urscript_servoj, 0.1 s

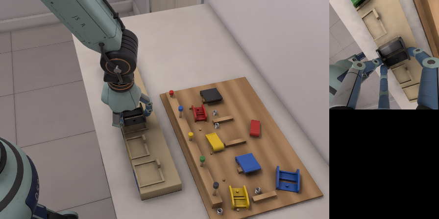R joints -5 11 134 22 30 42, 315 79 75, -3 20 -98, 55 -82 -18, 42, tips 0 -12 146, 56 32 147, -10 5 146. Torso joints 280. Base. Camera 273 -580 794, 16 67 -73, 97 -23 0
servoj([-0.0890, 0.1861, 2.3400, 0.3792, 0.5261, 0.7395])
rq_move(179)
set_thumb([0.000, -0.012, 0.146])
set_index([0.056, 0.032, 0.147])
set_middle([-0.010, 0.005, 0.146])
set_torso([0.280])
set_base([0.000, 0.000, 0.0000])

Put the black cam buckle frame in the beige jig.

servoj([-0.0750, 0.2045, 2.3500, 0.4408, 0.5045, 0.6662])
rq_move(205)
set_thumb([0.000, -0.010, 0.146])
set_index([0.051, 0.029, 0.147])
set_middle([-0.007, 0.005, 0.145])
set_base([0.000, 0.000, -0.0001])
